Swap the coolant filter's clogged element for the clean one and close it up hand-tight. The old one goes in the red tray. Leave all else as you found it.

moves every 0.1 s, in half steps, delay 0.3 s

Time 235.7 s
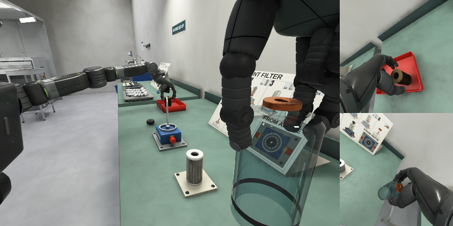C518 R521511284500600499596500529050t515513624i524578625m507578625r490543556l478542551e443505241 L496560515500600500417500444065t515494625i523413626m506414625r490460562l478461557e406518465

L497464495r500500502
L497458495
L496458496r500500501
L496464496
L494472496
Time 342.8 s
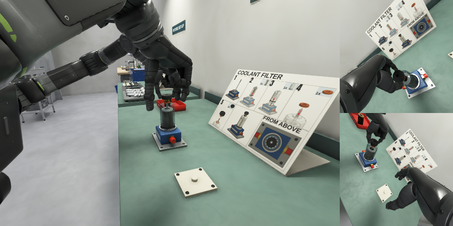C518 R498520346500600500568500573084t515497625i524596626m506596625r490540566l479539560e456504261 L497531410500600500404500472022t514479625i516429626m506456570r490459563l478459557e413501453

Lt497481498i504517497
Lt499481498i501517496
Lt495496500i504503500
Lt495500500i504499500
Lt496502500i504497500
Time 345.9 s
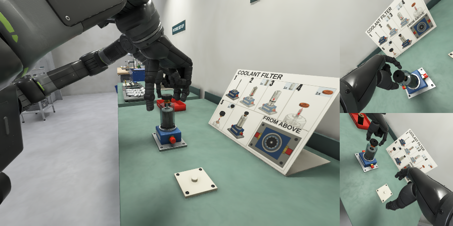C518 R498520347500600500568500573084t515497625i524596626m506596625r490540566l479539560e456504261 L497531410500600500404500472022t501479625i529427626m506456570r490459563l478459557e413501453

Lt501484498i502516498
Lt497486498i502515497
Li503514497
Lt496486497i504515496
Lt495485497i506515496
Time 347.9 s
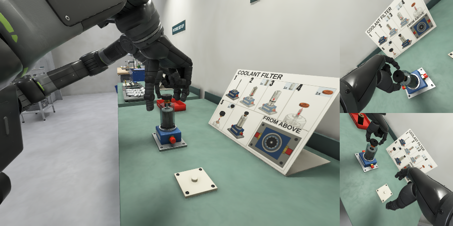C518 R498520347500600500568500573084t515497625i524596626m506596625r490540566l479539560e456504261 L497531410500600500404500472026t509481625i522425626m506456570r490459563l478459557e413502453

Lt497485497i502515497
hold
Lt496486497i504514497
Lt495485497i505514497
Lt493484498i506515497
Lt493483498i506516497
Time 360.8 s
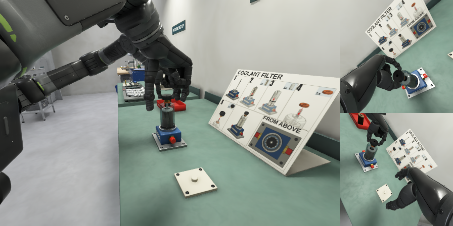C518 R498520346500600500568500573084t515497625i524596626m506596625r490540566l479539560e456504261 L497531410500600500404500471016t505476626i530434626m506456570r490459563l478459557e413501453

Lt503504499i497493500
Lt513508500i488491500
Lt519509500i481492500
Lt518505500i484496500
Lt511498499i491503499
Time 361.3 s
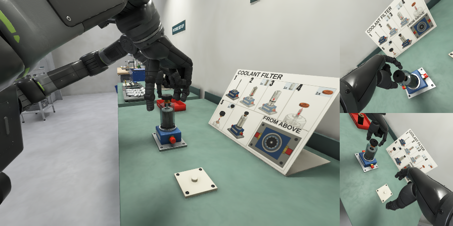C518 R498520347500600500568500573084t515497625i524596626m506596625r490540566l479539560e456504261 L497531410500600500404500472018t497476625i533430626m506456570r490459563l478459557e413502453

Lt505489499i498511499
Lt501485498i501516498
Lt497485498i502515498
Lt496486497
Lt495486497i503515497
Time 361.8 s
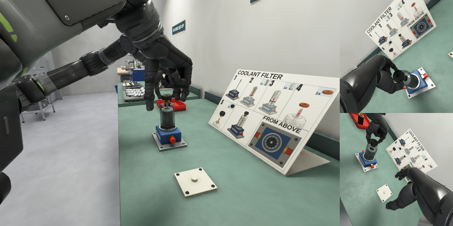C518 R498520347500600500568500573084t515497625i524596626m506596625r490540566l479539560e456504261 L497531410500600500404500472024t517480625i515427626m506456570r490459563l478459557e413502453

Lt494485497i505515496
Lt493484497i507516496
Lt492482497i507517496
Lt491481498i505517497
Lt493480498i503517497
Li501517497
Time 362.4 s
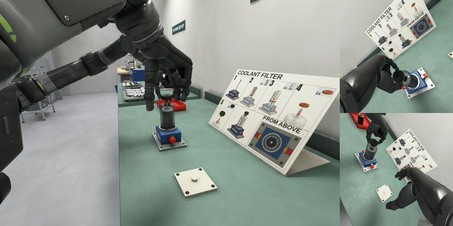C518 R498520346500600500568500573084t515497625i524596626m506596625r490540566l479539560e456504261 L497531410500600500404500471022t513479625i521429626m506456570r490459563l478459557e413502453

L497500499t491494499i506504500
Lt490497498i505501499
Lt491499498i504498499
Lt499503499i500495499
Lt509508500i491492500
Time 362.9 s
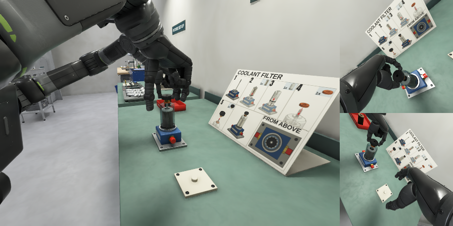C518 R498520346500600500568500573084t515497625i524596626m506596625r490540566l479539560e456504261 L496531410500600500404500471015t500475626i533434626m506456570r490459563l478459557e413501453

Lt518509500i483491500
Lt520507500i481494500
Lt514501500i488500500
Lt507492499i495508499
Lt502485498i500515498
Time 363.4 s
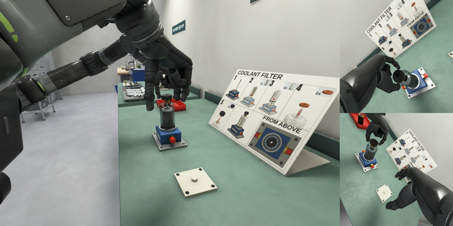C518 R498520347500600500568500573084t515497625i524596626m506596625r490540566l479539560e456504261 L497532410500600500404500472026t507481624i523425626m506456570r490459563l478459557e413502453

Lt501484498i502516498
Lt496486498
Li503514497
Lt494486497i505515496
Lt493485497i507515496
Lt491483497i507516496
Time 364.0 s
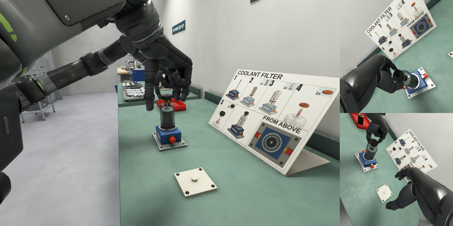C518 R498520347500600500568500573084t515497625i524596626m506596625r490540566l479539560e456504261 L497531410500600500404500472022t517479625i514428626m506456570r490459563l478459557e413502453

Lt490482498i507517497
Lt491481498i504517497
Lt492480498i502517497
Lt493480497i499515497
Lt486496498i505499500
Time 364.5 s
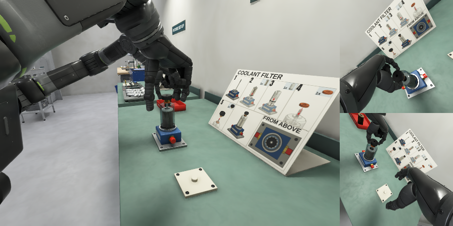C518 R498520346500600500568500573084t515497625i524596626m506596625r490540566l479539560e456504261 L497531409500600500404500471020t512478625i524430626m506456570r490459563l478459557e413502453

Lt485498497i506496500
Lt487499497i503494500
Lt503505499i495492500
Lt514509500i486491500
L496494497t520508500i480492500
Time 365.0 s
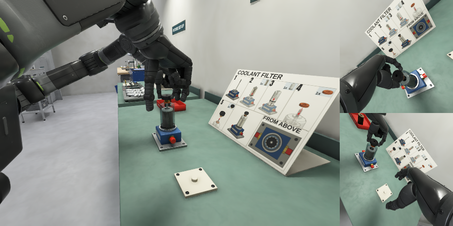C518 R498520346500600500568500573084t515497625i524596626m506596625r490540566l479539560e456504261 L497531410500600500404500471015t498475625i534435626m506456570r490459563l478459557e413502453

Lt517503500i485497500
Lt510496500i492505500
Lt504488499i499513499
Lt501484498i502516498
Lt497486497i502514497
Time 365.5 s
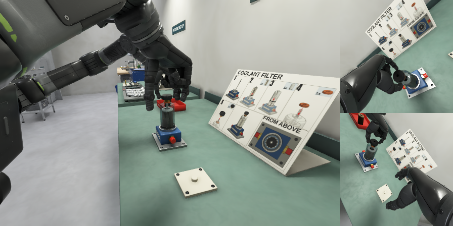C518 R497520347500600500568500573084t515497625i524596626m506596625r490540566l479539560e456504261 L497531410500600500404500472028t514483624i516424626m506456570r490459563l478459557e413502453

Lt496486497i503514497
Lt495486497i504514497
Lt493485497i505515496
Lt492483497i507515496
L497498499t491482497i507516496
Lt490481498i506517497
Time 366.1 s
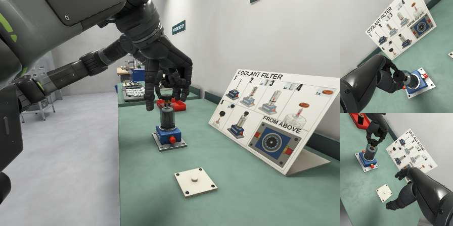C518 R498520347500600500568500573084t515497625i524596626m506596625r490540566l479539560e456504261 L497531410500600500404500471022t516479625i516428626m506456570r490459563l478459557e413502453

Lt491480498i503517497
Lt492480498
Lt487495498i505500500
Lt485498498i505496500
Lt486499497i505495500
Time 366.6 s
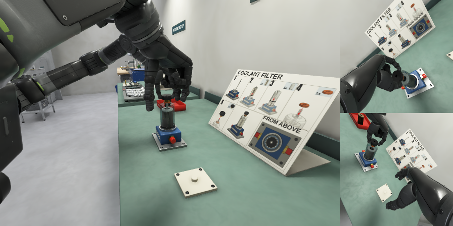C518 R498520346500600500568500573084t515497625i524596626m506596625r490540566l479539560e456504261 L497531409500600500404500472016t509477626i529435625m506456570r490459563l478459557e414501452

L498498505t499503499i498493500
Lt511507500i490491500
Lt519508500i482492500
Lt519506500i482495500
Lt513500499i489502500
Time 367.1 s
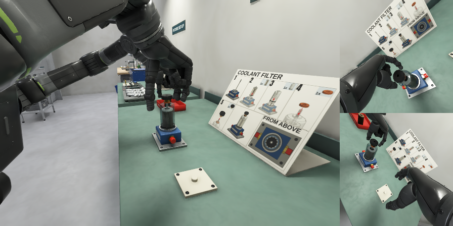C518 R498520347500600500568500573084t515497625i524596626m506596625r490540566l479539560e456504261 L497532411500600500404500471016t495475624i535432625m506456570r490459563l478459557e413502453

Lt505491499i496510499
Lt502485498i501515498
Lt497486498i502515498
Lt496486498
Lt495486497i503514497
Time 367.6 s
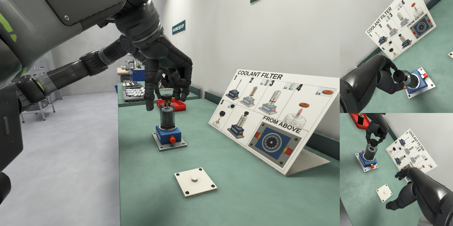C518 R498520347500600500568500573084t515497625i524596626m506596625r490540566l479539560e456504261 L497531410500600500404500472024t517480624i514427626m506456570r490459563l478459557e413502453

Lt494486497i505515496
Lt493485497i507516496
Lt492483498i508516497
Lt490482498i507517497
Lt491481498i504517497
Lt492480497i502517496
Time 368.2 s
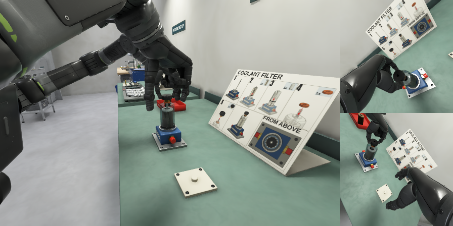C518 R498520347500600500568500573084t515497625i524596626m506596625r490540566l479539560e456504261 L497531410500600500404500471022t515479625i520428626m506456570r490459563l478459557e413501453

Lt487494499i505502500
Lt486497498i505498500
Lt486498498i505495501
L498498505t496501499i500495500
Lt507507500i493492500
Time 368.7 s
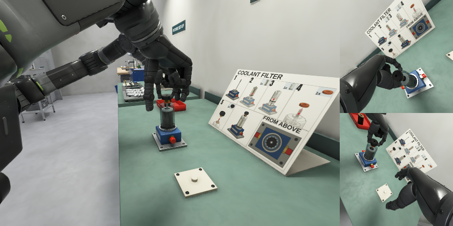C518 R497520346500600500568500573084t515497625i524596626m506596625r490540566l479539560e456504261 L496531409500600500404500472015t503476626i532437625m506456570r490459563l478459557e414501452

Lt516509500i484491500
L497496499t520508500i480493500
Lt515502499i486499500
Lt508494499i494507499
Lt503487498i500514498
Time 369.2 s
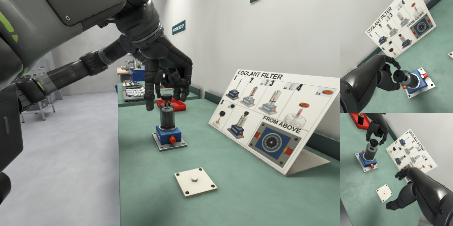C518 R498520347500600500568500573084t515497625i524596626m506596625r490540566l479539560e456504261 L496531410500600500404500472025t506481625i524425626m506456570r490459563l478459557e413501453

Lt501484497i502516497
Lt497486497
Lt496486497i503514497
Lt495486497i505514497
Lt493485498i506515497
Lt492483498i507516497
Lt491482498i507517497
